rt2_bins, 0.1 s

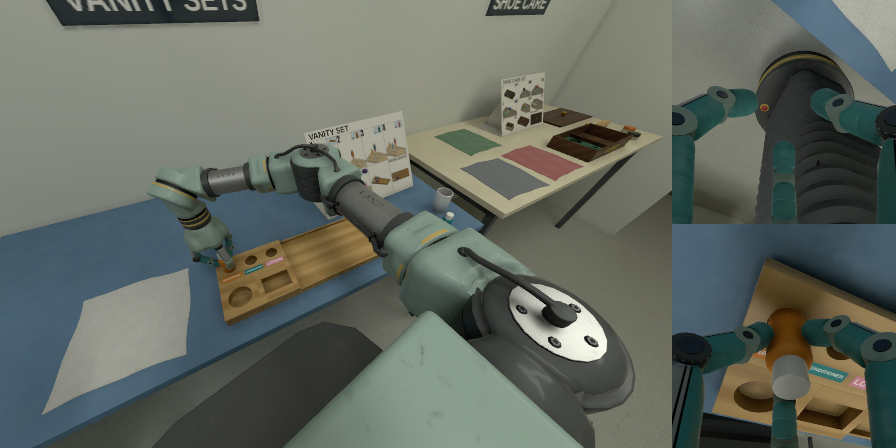R 561 -29 66, -2 -3 -100, -28 -96 3, 25, tips 0 -17 146, 19 12 146, -19 12 146. L 365 302 198, 0 0 -100, 83 -55 0, 43, tips 0 30 147, 25 -15 147, -26 -15 147. Base. Camera 90 -48 565, 56 -44 -70, -61 -79 0

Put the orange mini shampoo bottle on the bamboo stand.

0 128 128 130 128 128 128 252 128 115 135 143 136 138 112 137 139 128 128 128 128 128 128 176 128 128 128 128 128 128 128 128 128 128 128 128
